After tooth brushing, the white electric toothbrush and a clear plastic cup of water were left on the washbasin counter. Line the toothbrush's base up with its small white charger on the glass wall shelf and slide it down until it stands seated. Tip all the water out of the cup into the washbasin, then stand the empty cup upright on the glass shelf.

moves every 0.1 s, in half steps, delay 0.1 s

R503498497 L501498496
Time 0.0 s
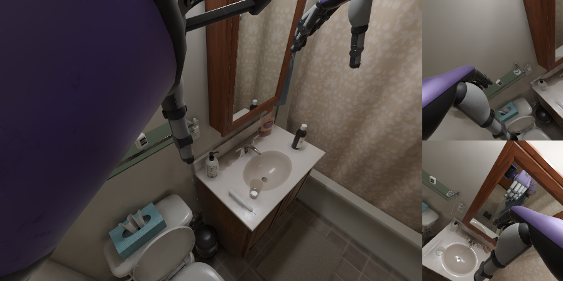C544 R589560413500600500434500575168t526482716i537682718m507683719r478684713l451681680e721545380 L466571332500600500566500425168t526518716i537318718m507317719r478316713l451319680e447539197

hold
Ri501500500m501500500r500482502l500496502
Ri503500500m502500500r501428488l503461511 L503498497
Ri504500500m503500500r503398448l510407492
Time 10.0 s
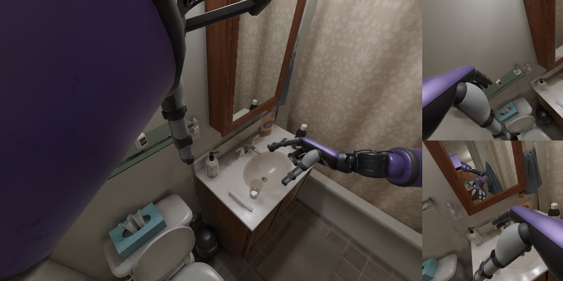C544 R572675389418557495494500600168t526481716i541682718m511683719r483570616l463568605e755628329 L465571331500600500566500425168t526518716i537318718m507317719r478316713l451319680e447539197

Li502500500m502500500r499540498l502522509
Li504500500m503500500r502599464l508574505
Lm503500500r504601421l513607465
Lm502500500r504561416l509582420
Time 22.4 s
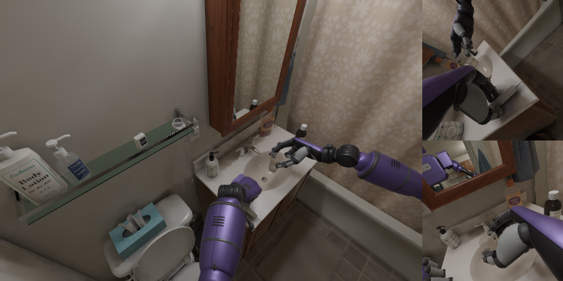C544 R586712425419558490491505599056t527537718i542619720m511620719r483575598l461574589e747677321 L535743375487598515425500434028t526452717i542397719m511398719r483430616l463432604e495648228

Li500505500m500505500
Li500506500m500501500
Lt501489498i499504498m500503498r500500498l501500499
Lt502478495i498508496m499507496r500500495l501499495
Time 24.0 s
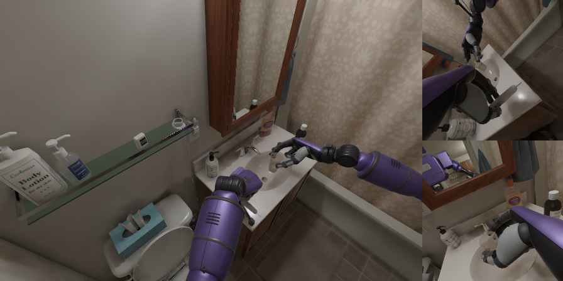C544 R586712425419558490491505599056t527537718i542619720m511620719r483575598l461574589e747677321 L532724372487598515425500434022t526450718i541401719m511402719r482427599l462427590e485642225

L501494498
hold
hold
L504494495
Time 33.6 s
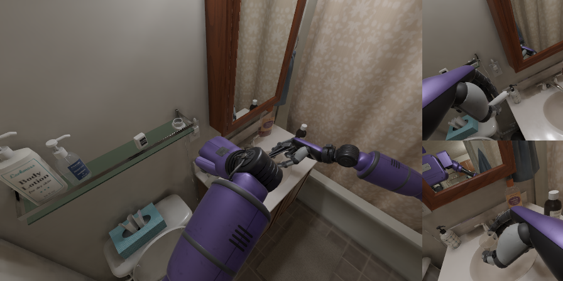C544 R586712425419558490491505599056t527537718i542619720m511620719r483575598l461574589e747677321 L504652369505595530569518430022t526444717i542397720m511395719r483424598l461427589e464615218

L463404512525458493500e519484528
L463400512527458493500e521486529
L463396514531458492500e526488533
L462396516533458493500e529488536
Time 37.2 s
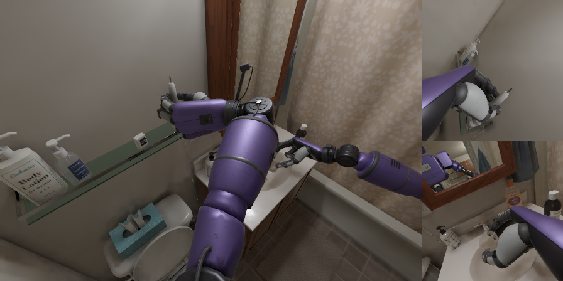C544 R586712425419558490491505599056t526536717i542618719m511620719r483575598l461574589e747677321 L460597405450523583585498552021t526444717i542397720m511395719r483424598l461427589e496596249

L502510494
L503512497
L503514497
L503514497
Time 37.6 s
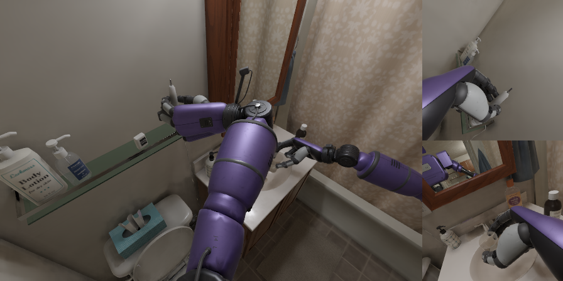C544 R586712425419558490491505599056t526536717i542618719m511620719r483575598l461574589e747677321 L459600405450523583585498552021t526444717i542397720m511395719r483424598l461427589e495598249

L503514497
L503510497
L503504497
Rt503517498 L501500496498500499500
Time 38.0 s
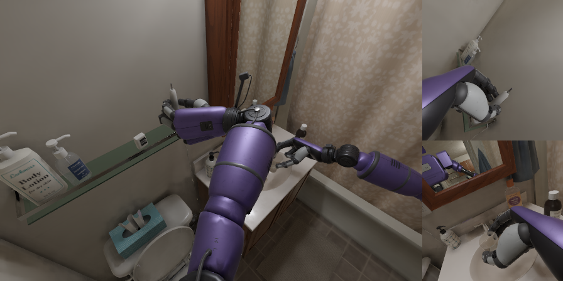C544 R586712425419558490491505599056t526536717i542618719m511620719r483575598l461574589e747677321 L460603405450523583585498552021t526444717i542396720m511395719r483424598l461427589e496600249

hold
hold
hold
Lt503481494i498511496m499508496
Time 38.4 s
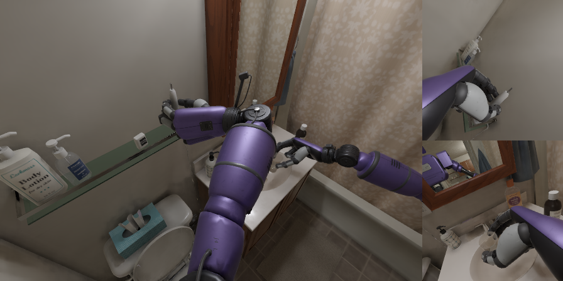C544 R586712425419558490491505599056t527536718i542618719m511620719r483575598l461574589e747677321 L459603405450524583585498552021t527444717i542396720m511396719r483424598l461427589e496600249

Lt501493499i499504499m500503499
Lt500501500i500499500m500499500
L503500497t500502500i500498500m500498500
Lt500503500i500497500m500496500
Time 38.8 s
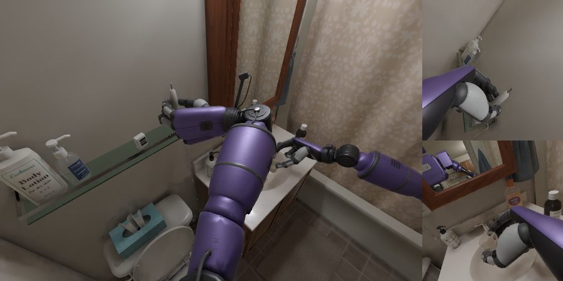C544 R586712425419558490491505599056t527536718i542618719m511620719r483575598l461574589e747677321 L459603405450524583585498552025t527446718i542395720m511394719r483424598l461427589e496600249

Lt500503500i500496500m500496500
Lt500511500i500486500m500488500r500504505l501503506
Lt500518500i500481500m500481501r500502505l501502505
Li500481500m500482501r500503511l501503510
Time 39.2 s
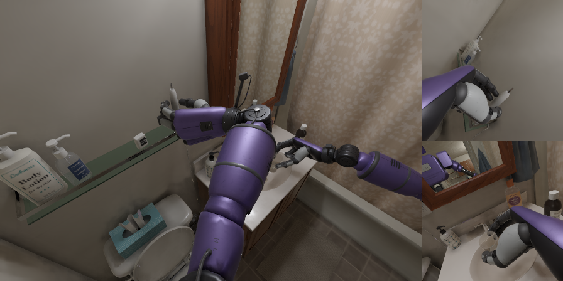C544 R586712425419558490491505599056t527536718i542618719m511620719r483575598l461574589e747677321 L459603405450524583585498552042t527454718i542385720m511385719r483427601l461429592e496600249

Lm500489500r500502507l501501506
Lr500501504l500500505
L503496497r500500504l501500503
Lr500500504l501500503
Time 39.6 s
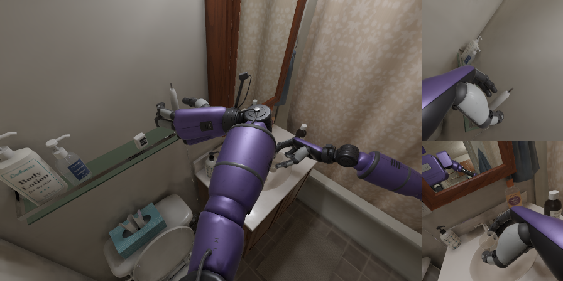C544 R586712425419558490491505599056t527536718i542618719m511620719r483575598l461574589e747677321 L460603405450524583585498552069t527466718i542370720m511370719r483429609l462430600e496600249

Ll501500503
Lr500500503l501501502
L504498495r500501503
Ll501501501
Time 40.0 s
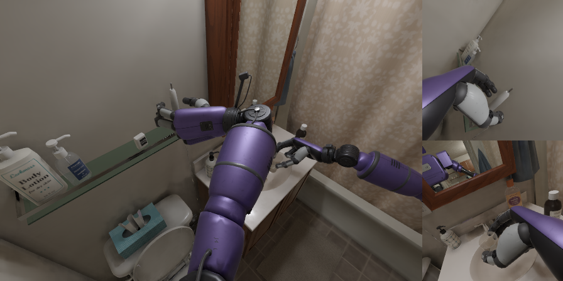C544 R586712425419558490491505599056t527536718i542618719m511620719r483575598l461574589e747677321 L460603405450524583585498552070t527466718i542370720m511370719r483429614l463431603e496600249

R504498501504498495500 L504496495
R507498506508498488500 L504494493
R508496509513498485500 L512490479e503496503
R508498509516498482500 L519486462
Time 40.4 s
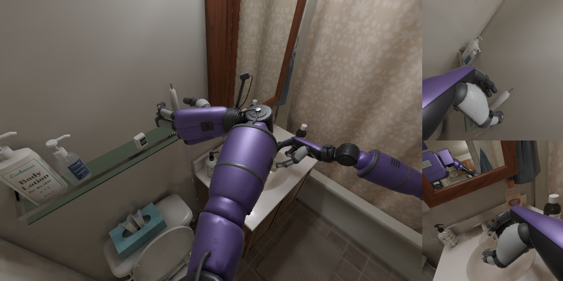C544 R587712427423563492490501600056t527536718i542618719m511620719r483575598l461574589e747677323 L461603404450524583585498552070t527466718i542370720m511370719r483430616l463432604e495600249

R510498509517498476500 L530482446
R509496513520498473500 L537484438
R510500517523498471500 L541492431498498501500
R510504517524498469500e460500530 L541502424496496501500e492546485
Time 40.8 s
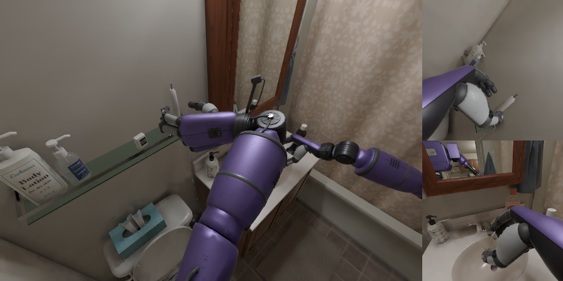C544 R590714430436577501488489599056t527536718i542618719m511619719r483575598l461574589e745676325 L467600392450524583586498551070t527466718i542370720m511370719r483430616l463432604e488601244

R510504517525498470500e458500529 L539518424496496499500e504584485
R509506519526500468500e455504526 L531530424496496501500e516610482
R506508516526498468500 L524546426498494501500e524622476
R502508513525496470500 L517560428498494501500e533628472
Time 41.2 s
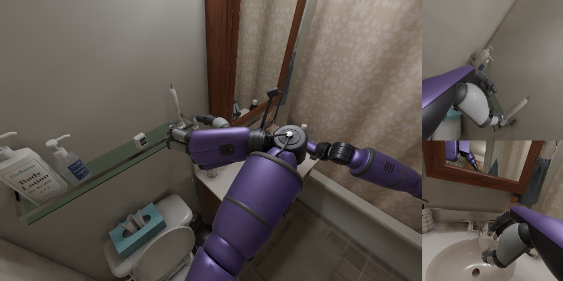C544 R593716436456588517483474595056t527536718i542618719m511619719r483575598l461574589e741675329 L475605374451529582586500551070t527466718i542370720m511370719r483430616l463432604e484616237

R501508511523496471500 L508570431497492503500e535626465
R498508508523496471500 L498572435499492504500e533614460
R495504503522494473500 L489576438499492504500e524598453
R494506498521494477500 L481582442498494501500e508574450
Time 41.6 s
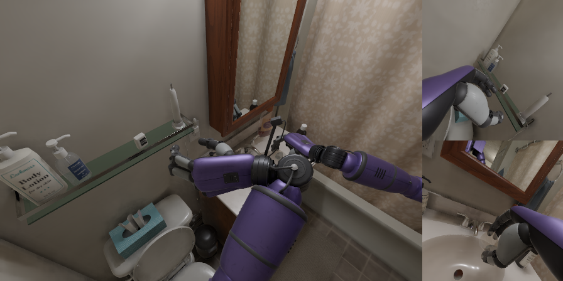C544 R594718440476592532472462588056t527536718i542618719m511619719r483575598l461574589e735676332 L476620360450533580585502552070t527466718i542370720m511370719r483430616l463432604e488642228

R493504496519496478500 L478582446498494501500e509572448
R492506491519496478500 L475584445496494501500e516576446
R490504491518496480500 L473586444496494501500e508564444
R491502489518496480500 L472582446496494501500e495546444
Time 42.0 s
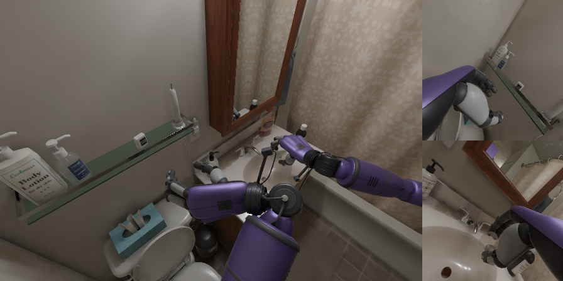C544 R593720440490588546462454581056t527536718i542618719m511619719r483575598l461574589e731678333 L470638348448537577584504554070t527466718i542370720m511370719r483430616l463432604e489658215

R491504489516496480500 L474582447496496501500e491538445
R491506489516498480500 L474582447494496500500e491534445
R493506490518498480500 L474582447494496498500e497536445
R491504487518496480500 L474580447492496498500e525556443
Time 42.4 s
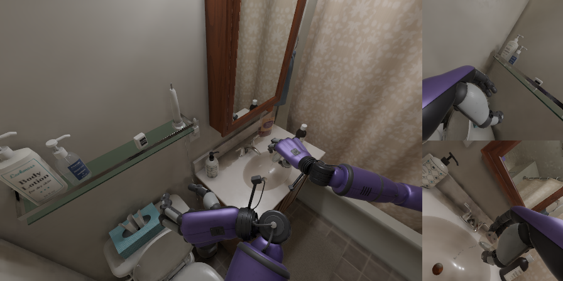C544 R592720439503582557454450573056t527536718i542618719m511619719r483575598l461574589e726680332 L464657336447539575583506555070t527466718i542370720m511370719r483430616l463432604e486668200

R489502486521496479500 L474580447492496500500e550574437
R487500486521496477500 L476582445494496500500e558574438
R486502483522496475500 L475582445496496501500e553564440
R488502484524496474500 L474582447496496501500e557556442
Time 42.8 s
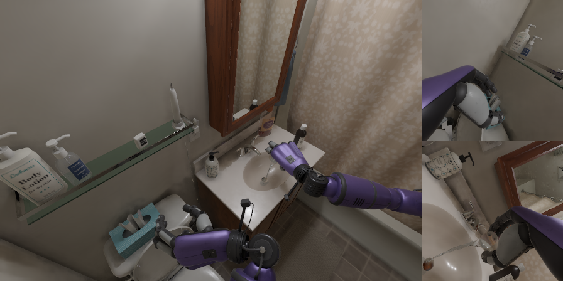C544 R590720437514570570443447563056t527536718i542618719m511619719r483575598l461574589e721682331 L458675325448544573583508555070t527466718i542370720m511370719r483430616l463432604e493682184

R486502483526496474500 L475576449496494501500e541540452
R488500484526496474500t501518497i499491498m499494498 L481568453498494501500e518520461
R488502484522498475500 L482558461498496501500
R489502486519498478500 L486544469496496501500
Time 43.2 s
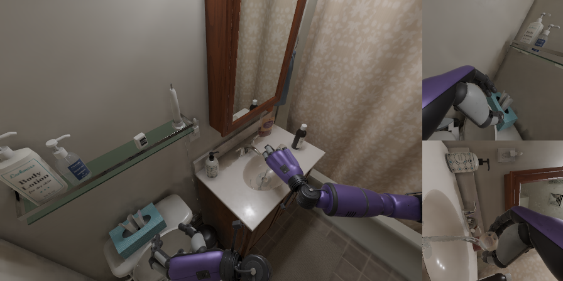C544 R587719435525550583431448551056t527536718i542618719m511619719r483575598l461574589e715684330 L453692314447547571582510556070t527466718i542370720m511370719r483430616l463432604e500692169

R493504490516498482500 L493522481
R496502493513496485500
R499500496507498492500
R501498498 L502498501
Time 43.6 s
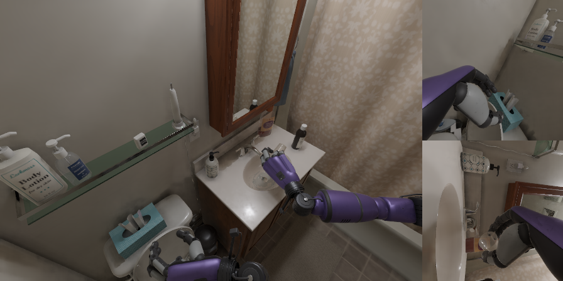C544 R586719433529535589424452544056t527536718i542618719m510619719r483575598l461574589e711686329 L451696311446547569582511557070t527466718i542370720m511370719r483430616l463432604e500693164

hold
hold
L502496499
hold
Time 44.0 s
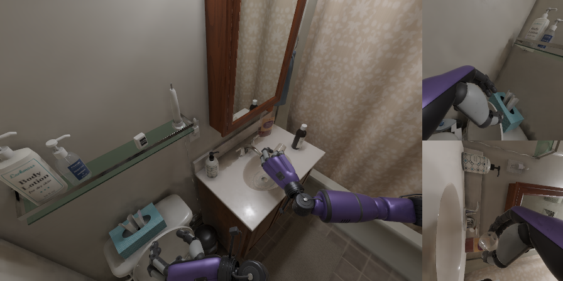C544 R586719433529535589424452544056t527536718i542618719m510619719r483575598l461574589e711686329 L451697311445548569581511557070t527466718i542370720m511370719r483430616l463432604e501693165

hold
L500496500
hold
hold
